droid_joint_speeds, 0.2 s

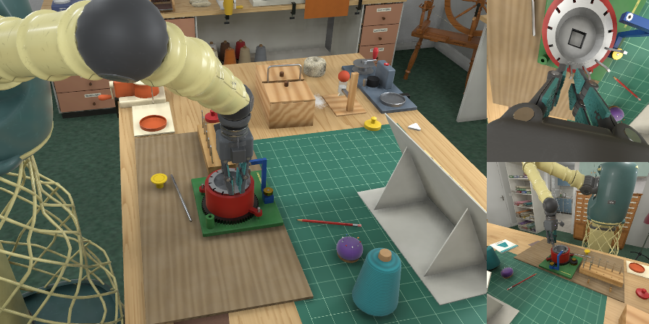R joints 132 58 21 124 -88 -53 152, 570 -375 159, 0 0 -100, 99 -16 0, 16. Torso joints 845. Base. Camera 218 -1276 919, 31 75 -58, 92 -38 0

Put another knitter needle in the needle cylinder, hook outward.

[0.00, 0.00, 0.00, 0.00, 0.00, 0.00, 0.00, 0.85, 0.000, 0.000, 0.000, 0.00]
